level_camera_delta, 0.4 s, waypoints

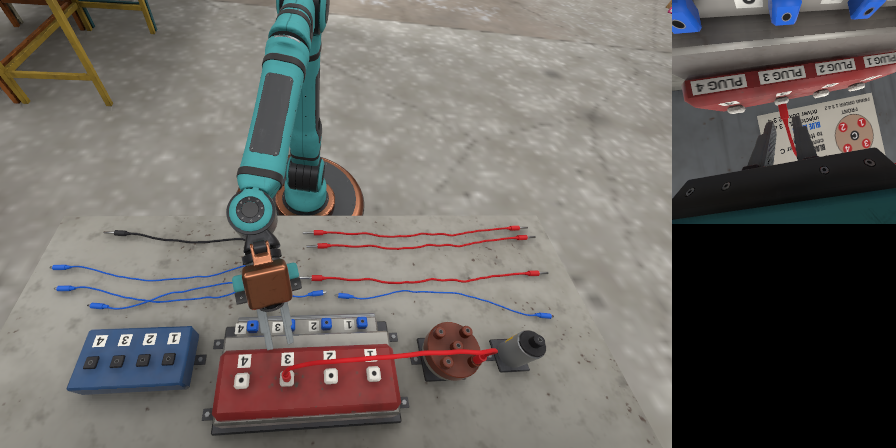R -55 559 159, 28 39 -88, 95 1 30, 24. Base. Camera 720, 6 81 59, 100 -8 0

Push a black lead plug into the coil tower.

R464486591543499514500 B500500500
